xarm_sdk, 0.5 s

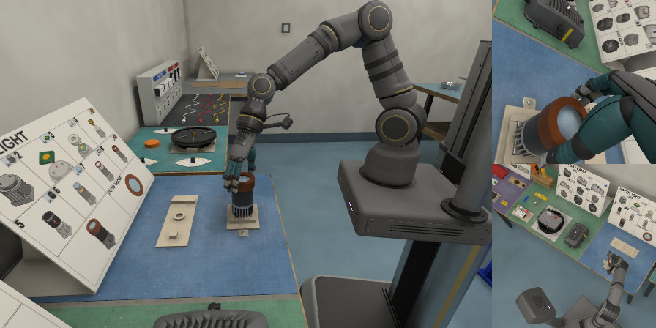R 457 188 934, 0 -1 -100, 41 91 -1, 72, tips 13 -3 105, 18 81 106, 3 81 106. Base. Camera 377 730 1256, 12 -88 -45, -99 -13 0
arm.set_servo_cartesian([457.3, 188.1, 933.5, -179.5, 0.4, 156.1])
arm.set_gripper_position(758)
arm.move_thumb(12.8, -3.3, 104.7)
arm.move_index(18.1, 81.3, 105.5)
arm.move_middle(3.4, 81.1, 105.5)
base.move(0.0, 0.0, 0.0)

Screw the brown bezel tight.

arm.set_servo_cartesian([457.9, 185.3, 934.0, -179.9, 0.2, 225.0])
arm.move_thumb(12.9, -3.3, 104.8)
arm.move_index(18.1, 81.5, 105.5)
arm.move_middle(3.4, 81.3, 105.5)
base.move(-0.1, -0.1, 0.0)
